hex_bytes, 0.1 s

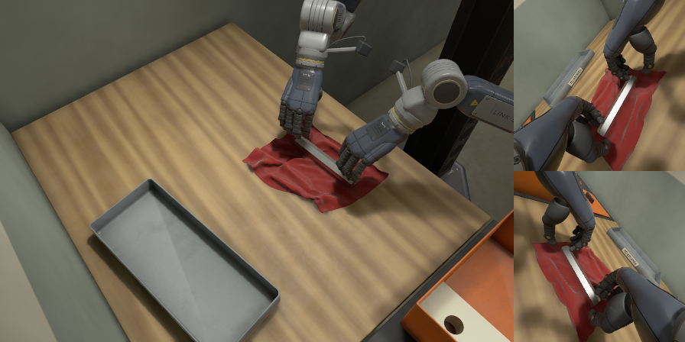R 81 703 627, 1 100 -1, -33 0 -94, 28, tips 15 26 124, 21 69 125, 4 69 125, -13 68 122, -28 72 109. L 183 702 515, 1 100 0, 97 -1 25, 30, tips 15 -25 124, 21 -70 125, 4 -70 125, -13 -69 122, -27 -71 109. Base. Camera 1574, -4 81 58, 100 5 0

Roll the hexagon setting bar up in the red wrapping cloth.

7CF7658237FF7F4861C6380785C7F68007D27F68007EA7F68007E08008007E78007D289A81F80580279DBD68007E080080081C80080081A80080081E8007FF81C800800800800
